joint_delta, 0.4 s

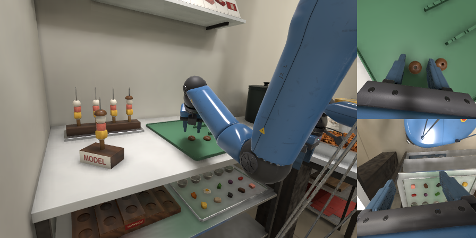R joints 5 -44 141 0 -94 -5, 192 -224 816, 7 0 -100, 0 100 0, 94. L joints -12 5 112 18 -88 151, 532 49 895, 41 -40 -82, -71 -71 0, 46. Torso joints 657. Camera -2 560 1129, 75 -61 -26, -62 -78 6

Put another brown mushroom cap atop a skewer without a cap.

R501500500500500499500 L498484468502546488500
